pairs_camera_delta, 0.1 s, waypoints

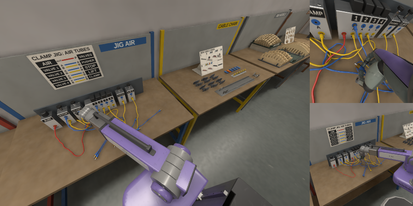R -442 165 861, -25 82 51, 22 -47 86, 0, tips 17 36 103, 19 59 104, 7 32 70, -8 29 64, -17 31 57. Base. Camera 838, 0 -68 -73

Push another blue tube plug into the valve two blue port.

position x=+20 y=-51 z=+37 rotation rx=-3.6 ry=+19.2 rz=+24.9 thumb thumb_x=+2 thumb_y=+13 thumb_z=-8 index index_x=+4 index_y=-16 index_z=-11 middle middle_x=+0 middle_y=+0 middle_z=+1 ring ring_x=+0 ring_y=+0 ring_z=-1 little little_x=+1 little_y=+0 little_z=+1 | base forward=+0 left=+0 turn_left=+0.0
